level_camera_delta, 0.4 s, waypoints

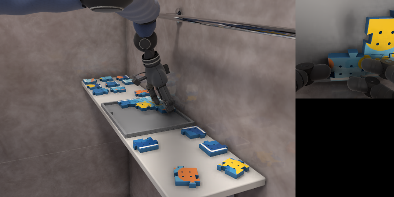R 62 379 1004, 26 94 21, -35 -11 93, 36, tips 0 -33 161, 15 34 161, -15 15 157. Base. Camera 403, 0 33 94, 100 0 0

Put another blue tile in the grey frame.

R500498500500500500485t500501500i500499500m500500500 B500500500
